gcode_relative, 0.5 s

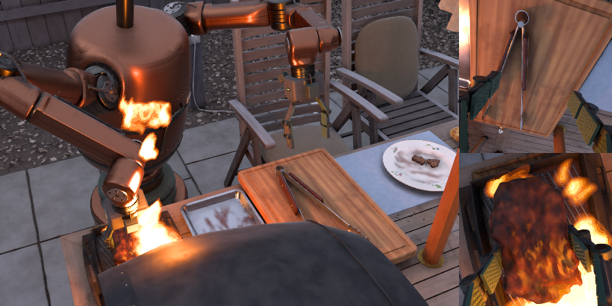R 315 -494 80, -18 18 -97, 70 71 0, 86. L 664 -81 216, 21 -20 -96, 69 72 0, 102. Camera 904 -1222 1064, -31 73 -62, 93 38 -2

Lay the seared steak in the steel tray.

T1 G91 G1 X8.7 Y7.1 Z20.6 A0.0 B0.0 C0.0 S82.7
T2 G91 G1 X-0.3 Y-0.2 Z-0.3
